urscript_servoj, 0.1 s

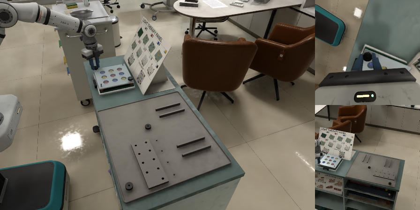R joints -26 35 85 0 60 -101, 601 259 73, 0 0 -100, 81 59 0, 25. Torso joints 455. Base. Camera 691 -918 781, 18 73 -66, 97 -22 1
servoj([-0.4454, 0.6147, 1.4835, 0.0027, 1.0465, -1.7608])
rq_move(196)
set_torso([0.455])
set_base([0.000, 0.000, 0.0000])

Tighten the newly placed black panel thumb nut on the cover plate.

servoj([-0.4460, 0.6130, 1.4872, 0.0043, 1.0431, -1.2724])
rq_move(254)
set_base([0.000, 0.000, 0.0001])
